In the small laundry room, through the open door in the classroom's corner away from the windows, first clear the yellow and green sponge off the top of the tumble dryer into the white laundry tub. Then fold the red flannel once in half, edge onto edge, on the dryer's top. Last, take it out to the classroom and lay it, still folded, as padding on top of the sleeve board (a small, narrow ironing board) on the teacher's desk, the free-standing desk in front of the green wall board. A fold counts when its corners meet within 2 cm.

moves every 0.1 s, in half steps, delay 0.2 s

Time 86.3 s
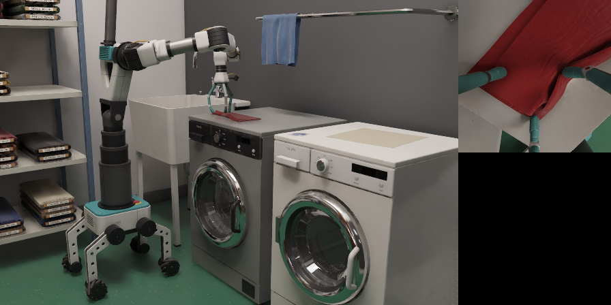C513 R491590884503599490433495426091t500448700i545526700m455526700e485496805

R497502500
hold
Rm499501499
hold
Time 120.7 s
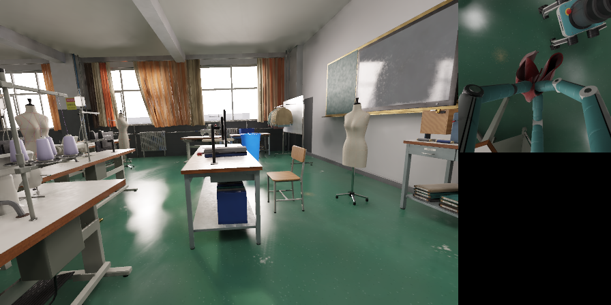C509 R216488000500600501424500435006t500490699i507502699m494509697e301416000

B529501498
B533501498
B537502498
B542502497
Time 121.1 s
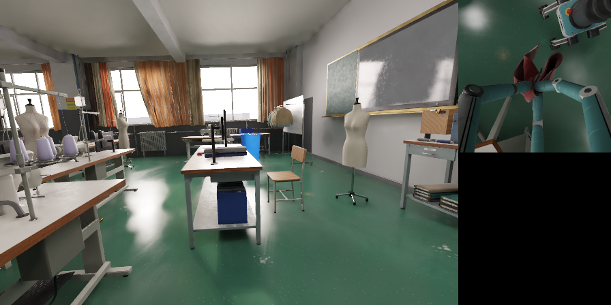C509 R216488000500600500424500435006t500490699i507502699m494509697e301416000

B546502497
B550502497
B554502497
B558502496
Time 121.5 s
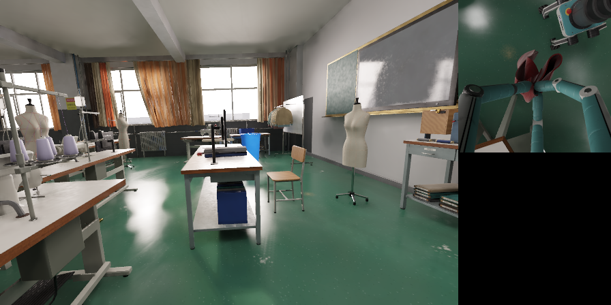C509 R216488000500600500423500436006t500490699i507502699m494509697e301416000

B561502496
B564503496
B567503496
B569503496
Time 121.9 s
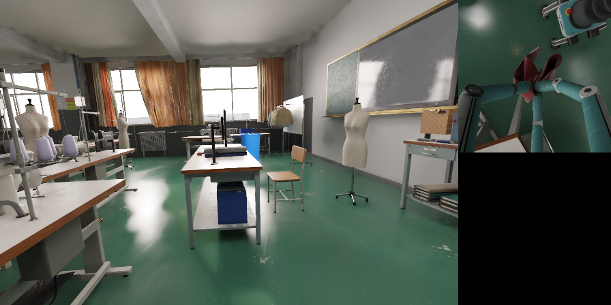C509 R216488000500600500422500437006t500490699i507502699m494509697e301416000

B571503495
B573503495
B575503495
B576503495
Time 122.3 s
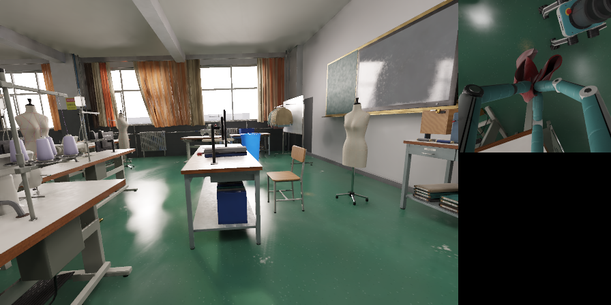C509 R217488027500600500422500438006t500490699i507502699m494509697e301416000

B576503495
B577503495
B578503495
B578503495
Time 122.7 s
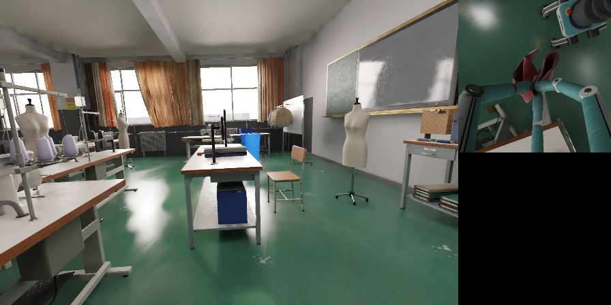C509 R218488059500600500421500439006t500490699i507502699m494509697e302416029

B577503496
B576503496
B575503495
B573503495
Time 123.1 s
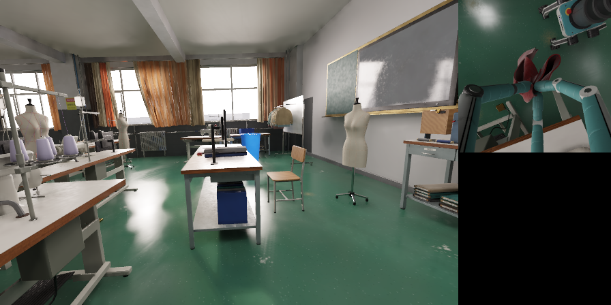C509 R220488092500600500420500440006t500490699i507502699m494509697e304416061

B571503495
B570503496
B568503496
B565503496
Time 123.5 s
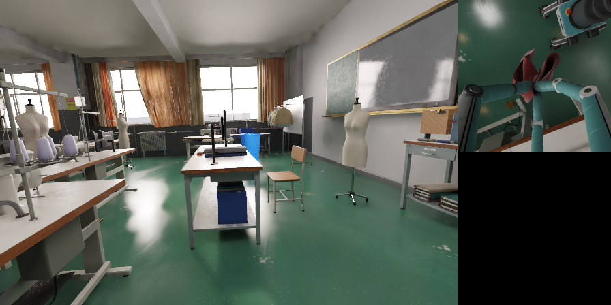C509 R222488124500600500419500441006t500490699i507502699m494509697e305416091

B561502496
B558502496
B555502496
B551502497
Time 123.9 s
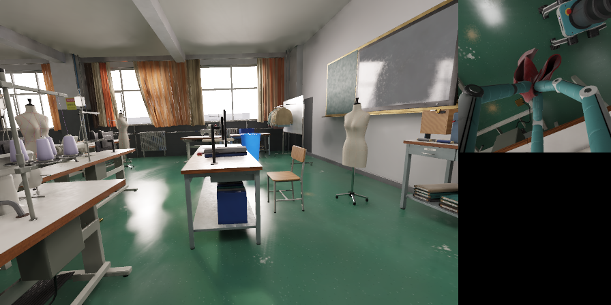C509 R224488152500600500418500442006t500490699i507502699m494509697e307416118

B547502497
B543502497
B539502498
B534502498
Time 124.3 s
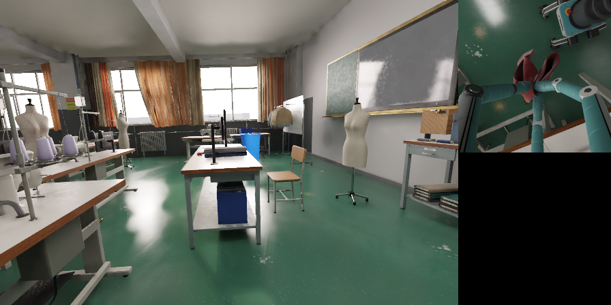C509 R226488174500600500418500443006t500490699i507502699m494509697e309416139

B530501498
B525501498
B520501499
B515501499
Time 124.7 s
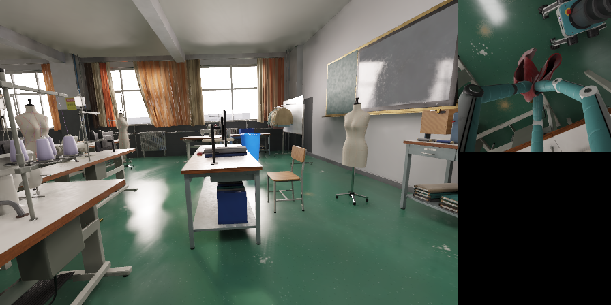C509 R227488189500600500417500444006t500490699i507502699m494509697e310416154

B510500499
hold
hold
hold
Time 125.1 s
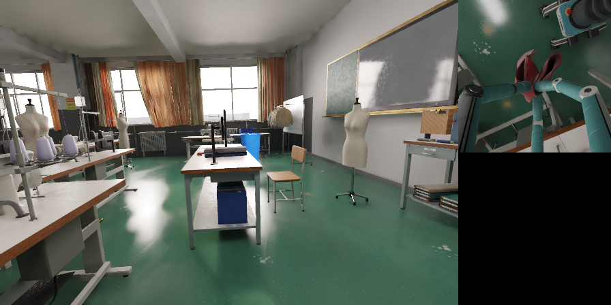C509 R228488196500600500417500444006t500490699i507502699m494509697e310416160

hold
hold
hold
B501500499
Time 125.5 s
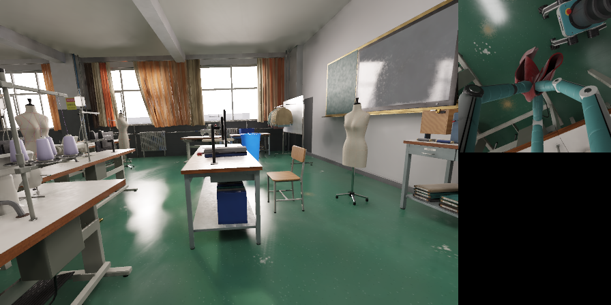C509 R228488196500600500417500444006t500490699i507502699m494509697e311416161

B506499497
B513499493
B521498488
B529497483
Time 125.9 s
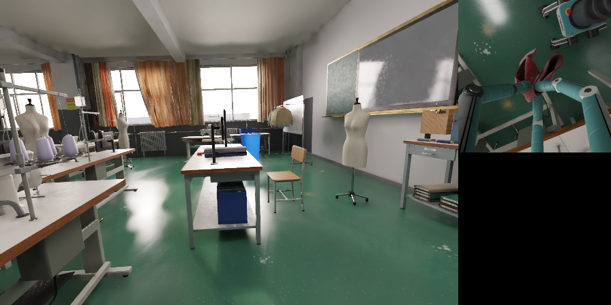C509 R229488196500600500417500444006t500490699i507502699m494509697e311416161

B536496478
B543495474
B549494471
B555493468
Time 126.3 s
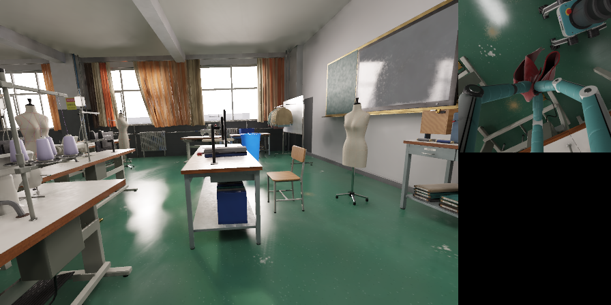C509 R236488208500600500414500448006t500490699i507502699m495509697e317416169

B560493465
B564492462
B568492459
B571491458
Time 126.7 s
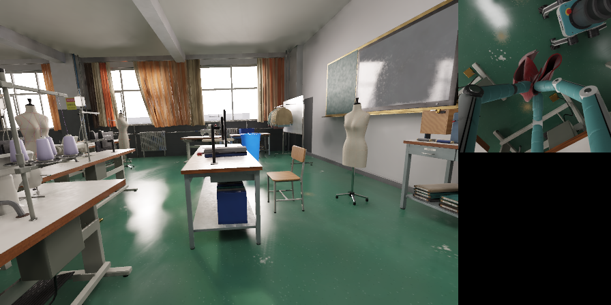C509 R252488230500600500410500456006t500490699i507502699m495509697e329416184

B572491457
B573490457
B574490456
B573490457
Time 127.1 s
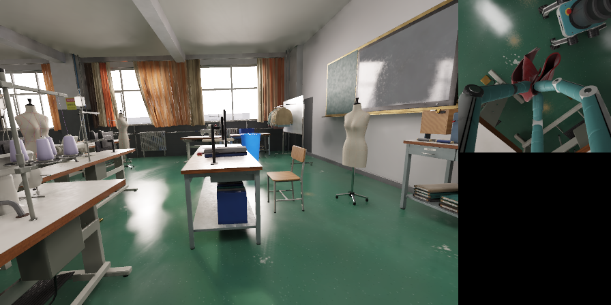C509 R276488257500600500405500468006t500490699i507502699m495509697e346416201

B571491458
B569491459
B566492461
B561492463
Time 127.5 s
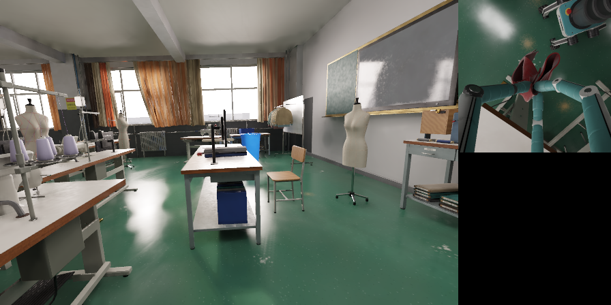C509 R304488282500600500402500480006t500490699i507502699m495509697e367416217

B556493466
B551494469
B545495473
B539496477
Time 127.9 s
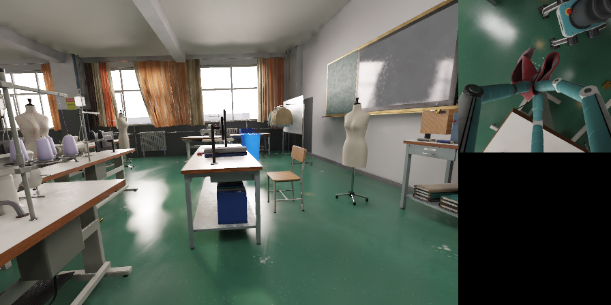C509 R331488299500600500400500491006t500490699i507502699m495509697e387416229

B532497482
B524497486
B516498490
B508499495
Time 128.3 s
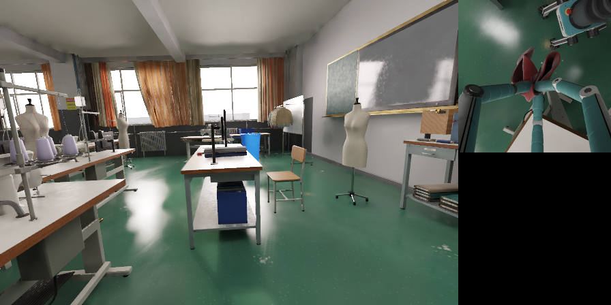C509 R349488309500600500400500498006t500490699i507502699m495509697e399416235

B503500499
B504500500
B508501500
B513501499
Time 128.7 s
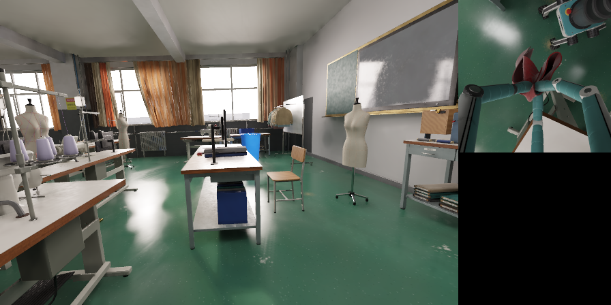C509 R354488311500600500400500500006t500490699i507502699m495509697e403416237

B518500499
B523500499
B526500499
B530501499
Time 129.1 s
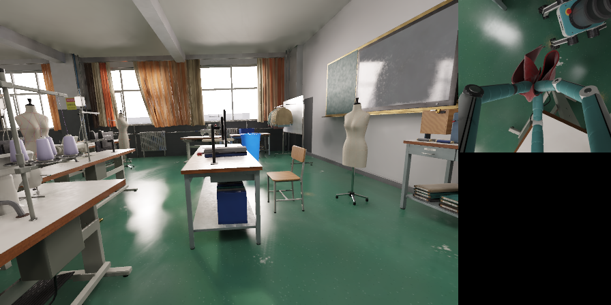C509 R357488316500600500400500500006t500490699i507502699m495509697e406416241

B535501499
B539501498
B543501498
B547501498
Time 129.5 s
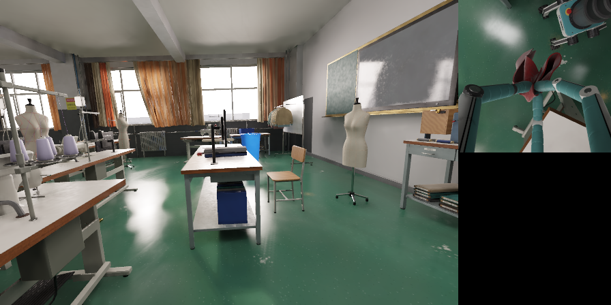C509 R365488325500600500400500500006t500490699i507502699m495509697e414416250

B550501498
B553501498
B556502498
B560502498
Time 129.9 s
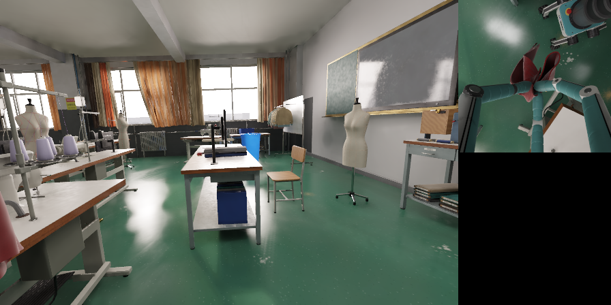C509 R378488340500600500400500501006t500490699i507502699m495509697e426416264

B563501497
B565501497
B567501497
B570502497
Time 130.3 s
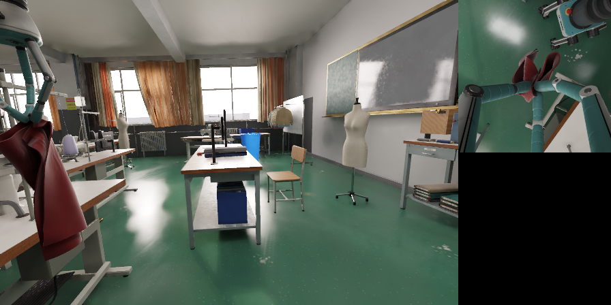C509 R394488359500600500400500501006t500490699i507502699m495509697e442416283

B572502497
B573502497
B575501497
B576502497
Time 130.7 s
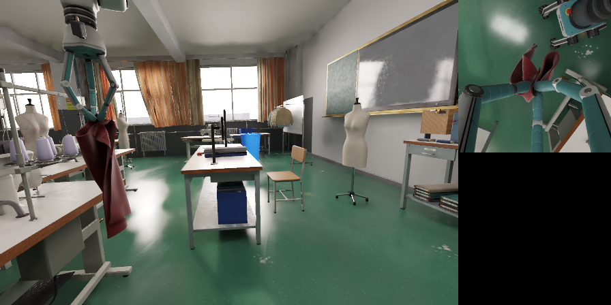C509 R414488381500600500400500502006t500490699i507502699m495509697e461416305

B577502497
B577502497
B578502497
B578502497
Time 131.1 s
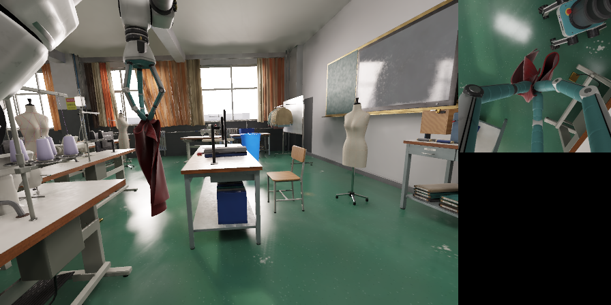C509 R435488405500600500400500503006t500490699i507502699m495509697e481416328

B578501497
B578501497
B578502497
B577502497
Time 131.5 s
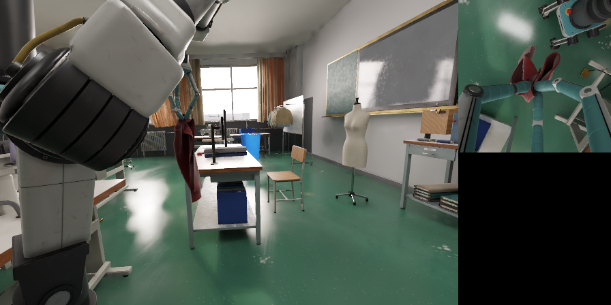C509 R457488430500600500400500504006t500490699i507502699m495509697e503416352

B575502497
B574502497
B572502497
B570501497
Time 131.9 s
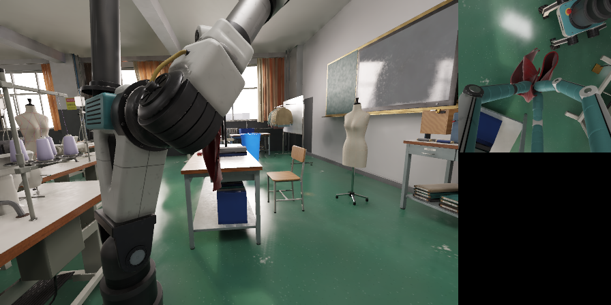C509 R480488454500600500400500505006t500490699i507502699m495509697e524416376

B568501497
B566501497
B564501498
B561501498
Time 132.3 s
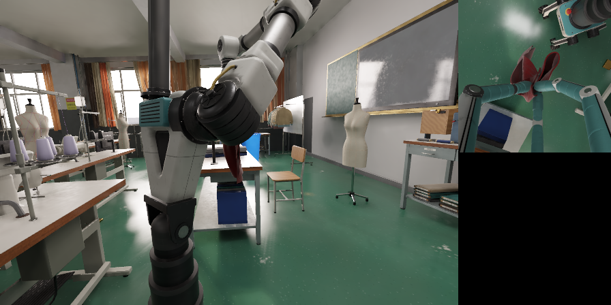C509 R500488475500600500400500506006t500490699i507502699m495509697e544416397

B558502498
B554502498
B551501498
B547501498
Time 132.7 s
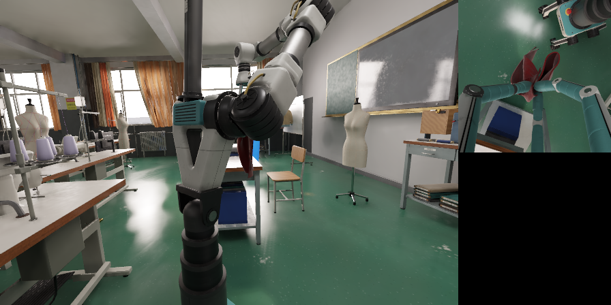C509 R518488494500600500400500506006t500490699i507502699m495509697e562416416

B544501498
B540501498
B537501498
B532501499
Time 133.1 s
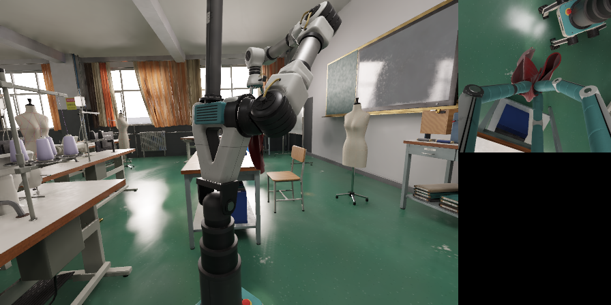C509 R533488509500600500400500507006t500490699i507502699m495509697e576416431

B528501499
B524500499
B520500499
B515500499
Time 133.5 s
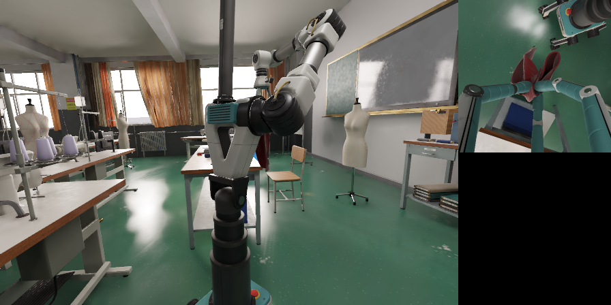C509 R542488519500600500400500507006t500490699i507502699m495509697e585416441

B510500500
B506500500
hold
B503500500
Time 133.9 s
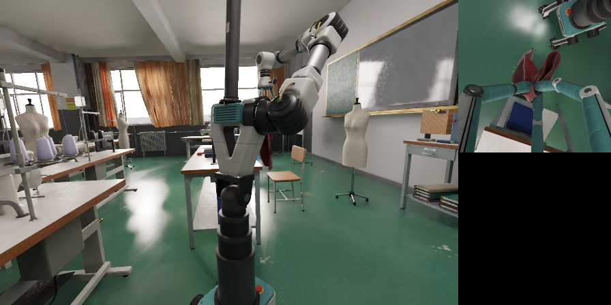C509 R547488524500600500400500508005t500490699i507502699m495509697e590416445

B507499500
B513499500
B518498500
B523498499
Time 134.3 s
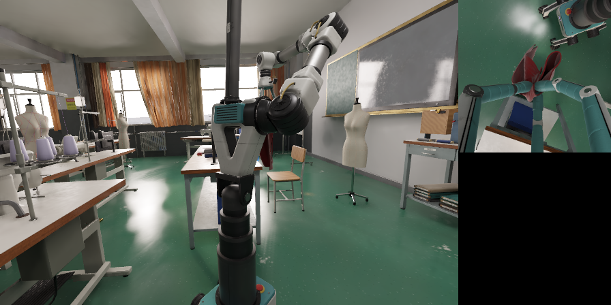C509 R548488525500600500400500508005t500490699i507502699m495509697e591416447

B527497499
B532497499
B536496500
B541496500
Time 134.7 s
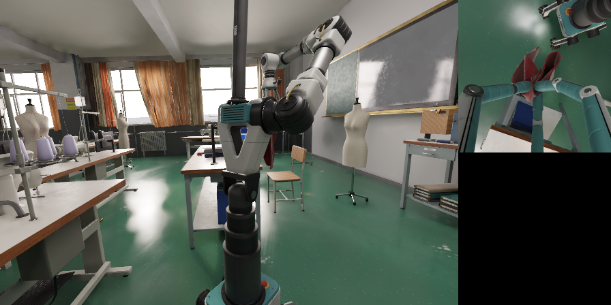C509 R556488531500600500400500508005t500490699i507502699m495509697e599416452

B544495499
B548495499
B552495499
B556494499
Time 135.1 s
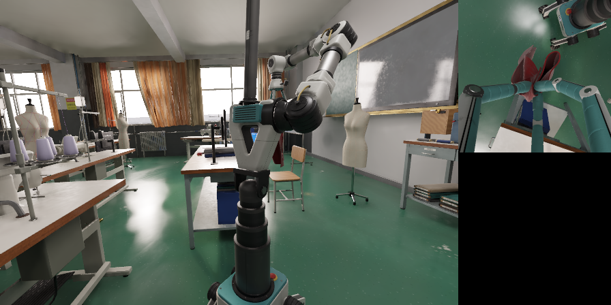C509 R569488542500600500400500508005t500490699i507502699m495509697e611416463

B559494499
B562494499
B565494499
B568493499
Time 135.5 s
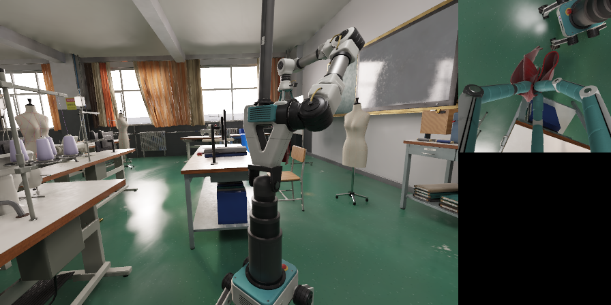C509 R587488556500600500400500508005t500490699i507502699m495509697e629416477

B570493499
B572492499
B573492499
B574492499
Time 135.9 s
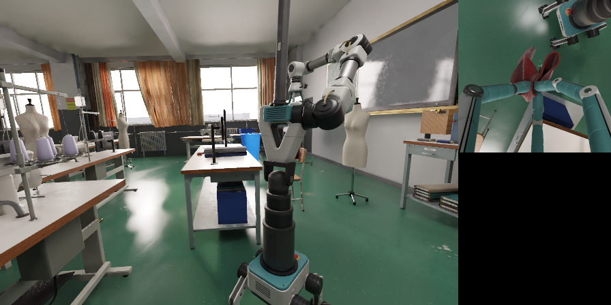C509 R609488574500600500400500508006t500490699i507502699m495509697e651416495

B576492499
B577492499
B577492499
B577492499
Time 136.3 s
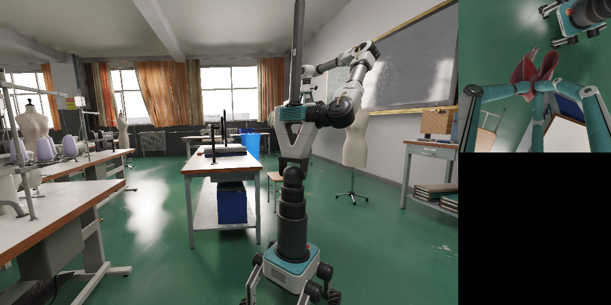C509 R634488594500600500400500509006t500490699i507502699m495509697e676416514

B577492498
B577492498
B576492499
B575493499
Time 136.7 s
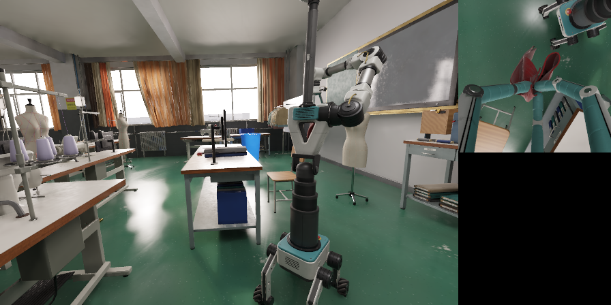C509 R660488614500600500400500509005t500490699i507502699m495509697e701416535

B574493499
B572493499
B570492499
B568493499
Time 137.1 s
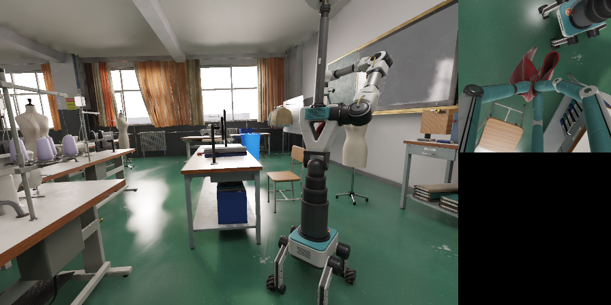C509 R685488634500600500400500510005t500490699i507502699m495509697e726416555

B565493499
B562494499
B559494499
B556494499
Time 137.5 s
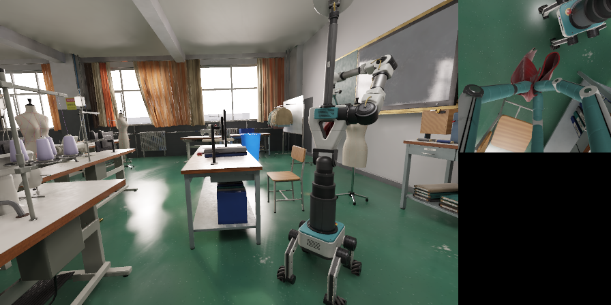C509 R708488652500600500400500510005t500490699i507502699m495509697e749416572

B553494499
B549495499
B545496499
B541496500
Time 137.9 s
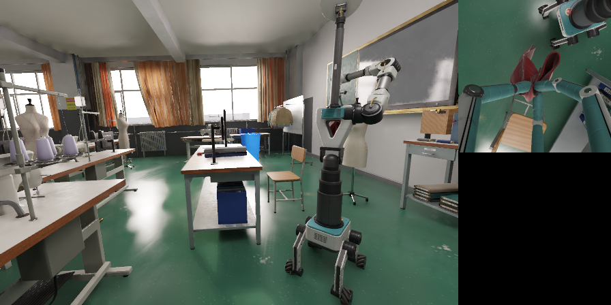C509 R727488667500600500401500510005t500490699i507502699m495509697e768416587

B537496500
B533496500
B528497499
B523498499
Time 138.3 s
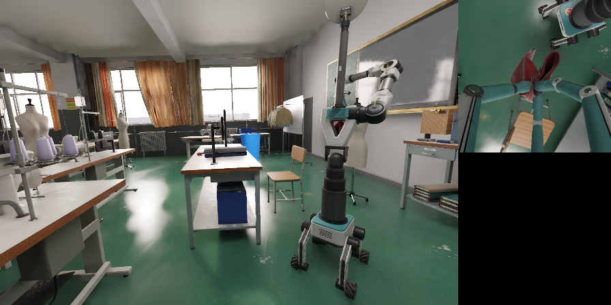C509 R741488678500600500401500510005t500490699i507502699m495509697e782416598

B518498500
B514498500
B509499500
hold
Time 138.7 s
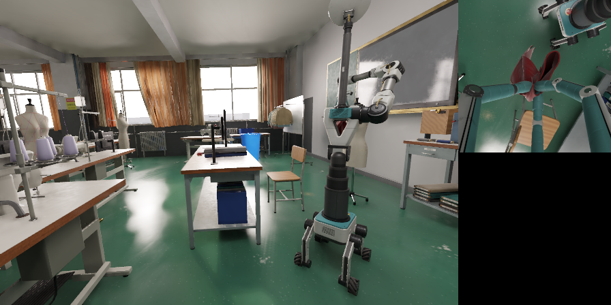C509 R750488684500600500401500510005t500490699i507502699m495509697e790416604

hold
hold
hold
hold
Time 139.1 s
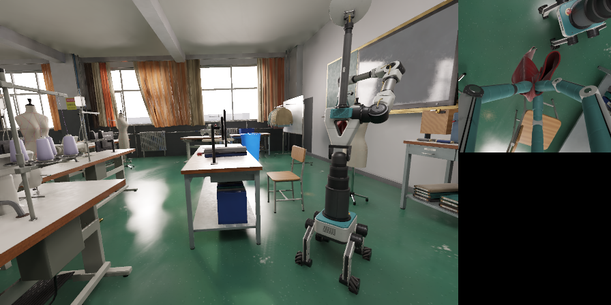C509 R751488685500600500401500510005t500490699i507502699m495509697e792416606

hold
hold
hold
hold
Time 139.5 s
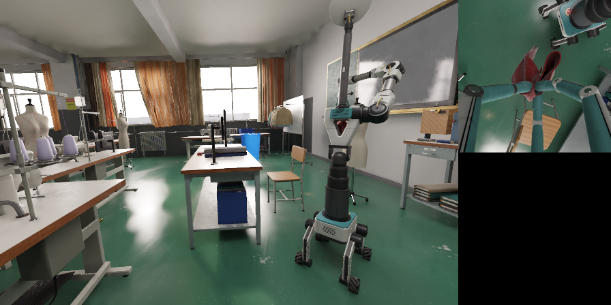C509 R751488685500600500401500510005t500490699i507502699m495509697e792416606

hold
hold
hold
hold
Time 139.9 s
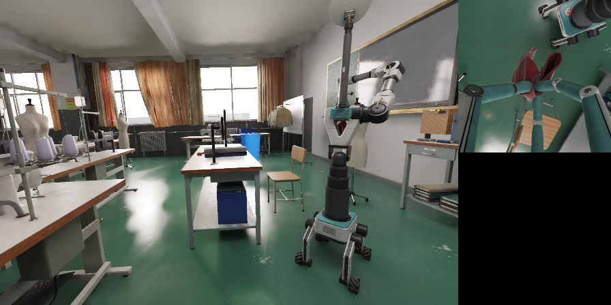C509 R751488685500600500401500510005t500490699i507502699m495509697e792416605

hold
hold
hold
hold
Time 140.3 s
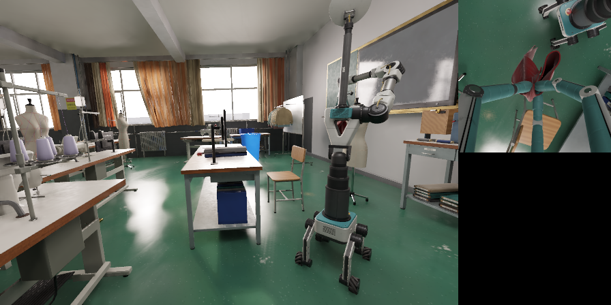C509 R751488685500600500401500510005t500490699i507502699m495509697e792416605

hold
hold
hold
hold
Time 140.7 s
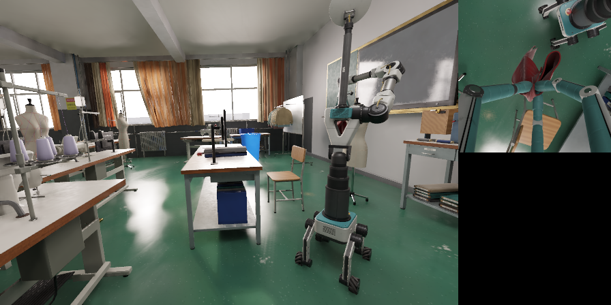C509 R751488685500600500401500510005t500490699i507502699m495509697e792416605

hold
hold
hold
hold
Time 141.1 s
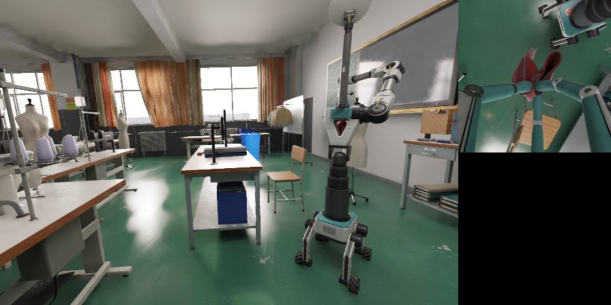C509 R751488685500600500401500510005t500490699i507502699m495509697e792416605

hold
hold
B502500501
B506499503
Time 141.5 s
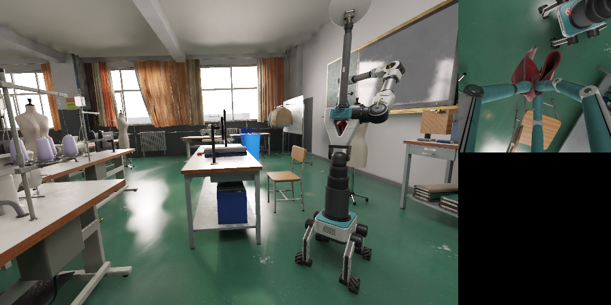C509 R751488685500600500401500510005t500490699i507502699m495509697e792416605

B513498507
B521497512
B529496517
B537494521
